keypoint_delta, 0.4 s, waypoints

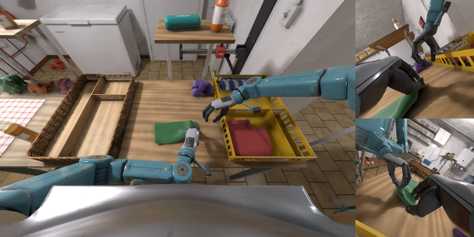R 163 491 309, -27 93 -25, -96 -27 4, 27, tips 15 26 124, 21 68 125, 4 68 125. L 90 520 248, 29 77 56, -4 60 -80, 2, tips 17 -40 122, 21 -58 125, 4 -57 124. Base. Head 0 57. Camera 582, 0 84 54, 100 0 0

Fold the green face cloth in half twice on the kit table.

R500500500496499500504501499t500500500i500500500m500500500 L502480499505509479509517473t500495498i500506498m500501499 B500500500
